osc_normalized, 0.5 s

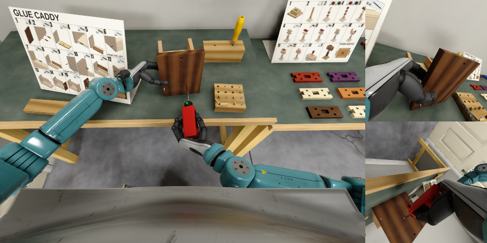R 376 -23 909, 100 6 -5, -8 94 -33, 36, tips 15 22 124, 21 72 125, 4 72 125. L 560 68 910, 6 -90 -43, -100 -8 2, 40, tips 15 -19 124, 21 -74 125, 4 -74 125. Base. Head 0 62. Camera 125 0 1364, 47 0 -88, 0 -100 0

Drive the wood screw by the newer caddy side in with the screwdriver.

[-0.040, 0.415, -0.248, -0.058, -0.065, 0.063, 0.57, 0.000, 0.000, 0.000, 0.000, 0.000, 0.000, 0.000, 0.000, 0.000, 0.000, 0.000, 0.000, 0.000, 0.000, 0.000, 0.16, 0.000, 0.000, 0.000, 0.000, 0.000, 0.000, 0.000, 0.000, 0.000, 0.000, 0.000, 0.000, 0.000, 0.000]
